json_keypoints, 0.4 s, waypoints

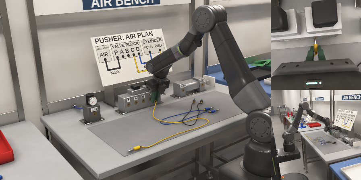R 680 37 51, 34 0 -94, -1 -100 0, 13. Base. Camera -533 928 583, 80 -51 -30, -55 -83 -5
{"arm": {"points": [638.8, 37.1, 163.5, 680.0, 53.4, 50.8, 679.7, 20.8, 50.7]}, "base": [0.0, 0.0, 0.000]}

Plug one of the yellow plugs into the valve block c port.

{"arm": {"points": [660.3, 36.7, 163.4, 701.6, 47.2, 50.8, 701.5, 27.2, 50.6]}, "base": [0.3, -0.2, 0.001]}
